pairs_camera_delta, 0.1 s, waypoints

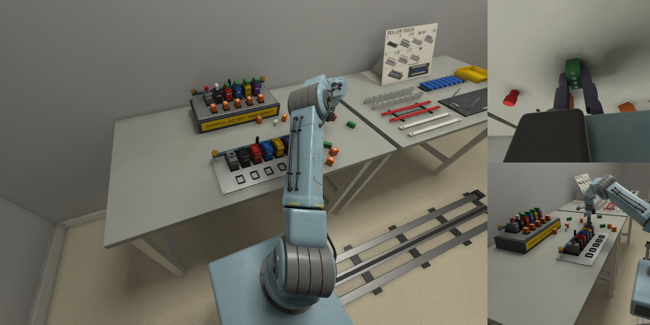R 367 -174 919, 1 64 77, -91 32 -26, 17. Base. Head -20 50. Camera 615, 0 -64 -77

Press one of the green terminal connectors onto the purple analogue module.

position x=+1 y=+0 z=+0 rotation rx=+0.0 ry=+0.1 rz=+0.0 grip=-17
